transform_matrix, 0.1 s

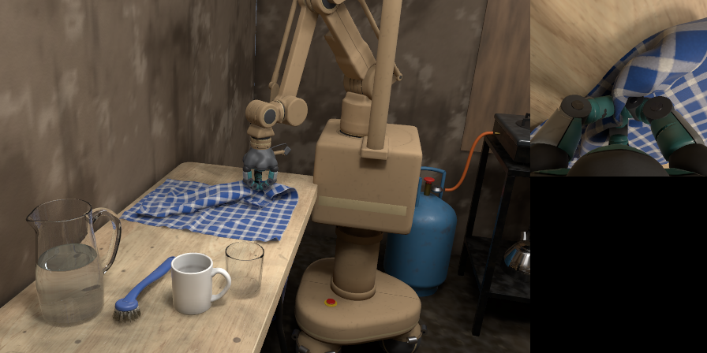R 304 356 44, 0 0 -100, -34 94 0, 4, tips 0 -13 114, 10 6 113, -10 6 113. Camera -14 1713 592, 20 -91 -35, -97 -23 4
matrix: -0.942 -0.335 0.003 0.304 -0.335 0.942 0.000 0.356 -0.003 -0.001 -1.000 0.044; gripper: 0.004; thumb: 0.000 -0.013 0.114; index: 0.010 0.006 0.113; middle: -0.010 0.006 0.113

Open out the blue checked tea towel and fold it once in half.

matrix: -0.941 -0.337 0.002 0.304 -0.337 0.941 -0.004 0.352 0.000 -0.004 -1.000 0.043; gripper: 0.000; thumb: 0.000 -0.007 0.109; index: 0.000 0.000 0.103; middle: 0.000 0.000 0.103
